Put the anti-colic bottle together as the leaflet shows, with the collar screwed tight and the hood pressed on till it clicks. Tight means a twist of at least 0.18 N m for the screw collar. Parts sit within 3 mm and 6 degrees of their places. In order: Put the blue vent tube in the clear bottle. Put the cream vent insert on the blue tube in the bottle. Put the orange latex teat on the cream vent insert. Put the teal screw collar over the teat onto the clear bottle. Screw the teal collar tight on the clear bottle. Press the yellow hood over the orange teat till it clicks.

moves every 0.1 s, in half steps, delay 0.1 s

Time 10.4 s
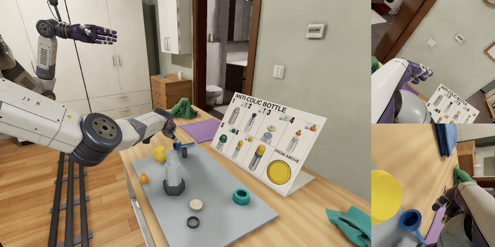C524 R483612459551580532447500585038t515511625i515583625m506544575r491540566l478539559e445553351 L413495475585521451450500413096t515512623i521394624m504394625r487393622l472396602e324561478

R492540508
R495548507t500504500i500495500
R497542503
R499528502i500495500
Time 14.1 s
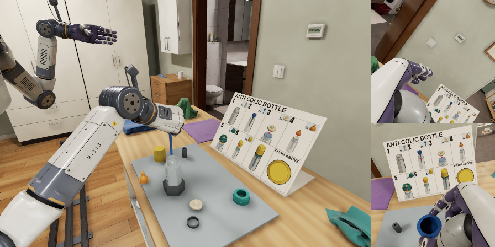C524 R485564392491571569599500513021t515521624i516570625m506545563r490542556l478541551e424570294 L413495475585521451450500413096t515512623i521394624m504394625r487393622l472396602e324561478

R502516501492502499500t502515497r500501499
R502536501492500499500
R501558498492498499500
R499574497
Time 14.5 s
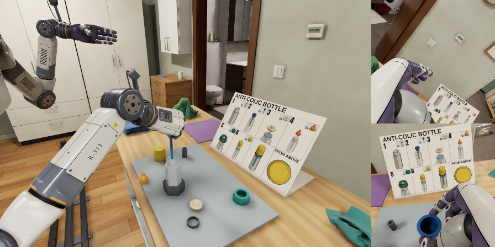C524 R485570391492575565599500513021t515521624i516570625m506545563r490543556l478541551e423571294 L413495475585521451450500413096t515512623i521394624m504394625r487393622l472396602e324561478

R501580498
R500584500
R500578500
R500566500
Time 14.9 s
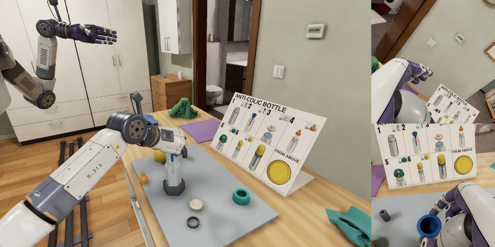C524 R485586391491576565599500513021t515521624i516570625m506545563r490543556l478541551e417573292 L413495475585521451450500413096t515512623i521394624m504394625r487393622l472396602e324561478

R500546500
R500530500
R498522499
R500516500t499507499i500494499
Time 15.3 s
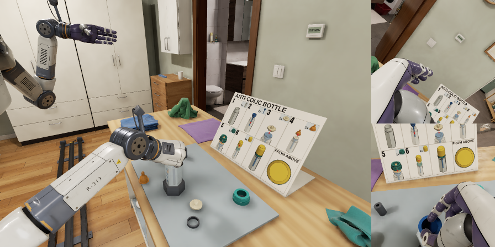C524 R485592391492575565599500513003t519532622i517556622m506545563r490543556l478541551e414574292 L413495475585521451450500413096t515512623i521394624m504394625r487393622l472396602e324561478

R502500501500500500500t497506499
hold
hold
hold
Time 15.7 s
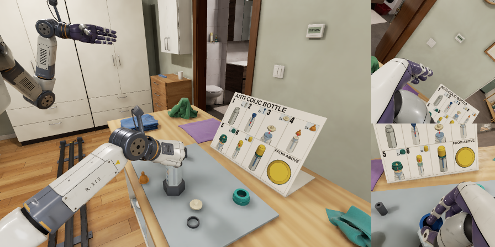C524 R485592392491575565599500513000t518534623i517553622m506545563r490543556l478541551e414574292 L413495475585521451450500413096t515512623i521394624m504394625r487393622l472396602e324561478

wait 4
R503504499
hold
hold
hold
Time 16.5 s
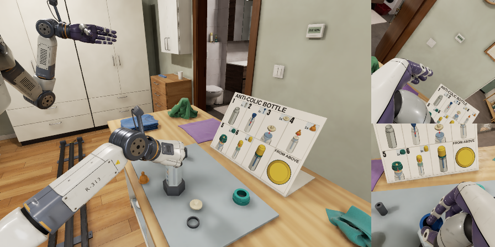C524 R485592391491575565599500513000t518535622i517553622m506545563r490543556l478541551e414574292 L413495475585521451450500413096t515512623i521394624m504394625r487393622l472396602e324561478

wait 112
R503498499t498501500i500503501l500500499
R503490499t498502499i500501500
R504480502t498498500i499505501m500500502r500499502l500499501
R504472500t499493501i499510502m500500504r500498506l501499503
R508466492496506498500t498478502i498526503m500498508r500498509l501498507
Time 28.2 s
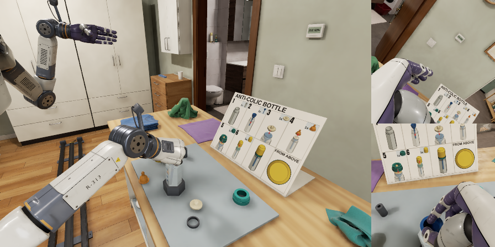C524 R485589391492575565599500513004t516533622i516559623m506545565r490542558l478541552e415574292 L413495475585521451450500413096t515512623i521394624m504394625r487393622l472396602e324561478

R514466482494512500500t499478502i499525502m500499509l501499505
R528472464487522499500
R542484446482528501500i500506500r500500502l500500502
R550508436480532500500
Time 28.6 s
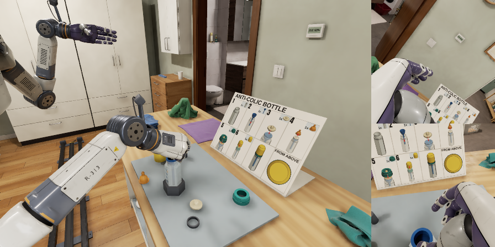C524 R490584385500580560600500501037t515511624i515583625m506544574r490541565l479540557e417574294 L413495475585521451450500413096t515512623i521394624m504394625r487393622l472396602e324561478

R552536437480532500500m500500501l500500502
R546574446482528501500
R538598455486522503500e482508506
R524616469490516502500e476510505
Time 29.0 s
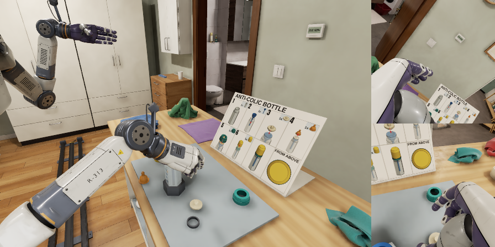C524 R500596374509586550598500482038t515510624i515583626m506544574r490541566l478539559e415575295 L413495475585521451450500413096t515512623i521394624m504394625r487393622l472396602e324561478

R515616480494510500500e477510508
R506596490e478512510
R502568496
R501536498500500500500
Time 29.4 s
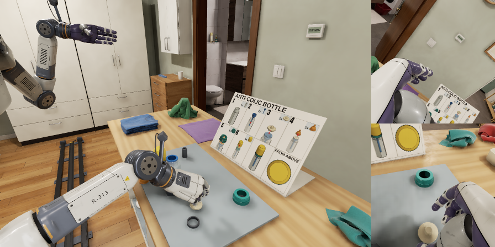C524 R502615371511588547597500478038t515510624i515583626m506544574r490541566l478539559e411577296 L413495475585521451450500413096t515512623i521394624m504394625r487393622l472396602e324561478

hold
hold
hold
R504508500
R506518500
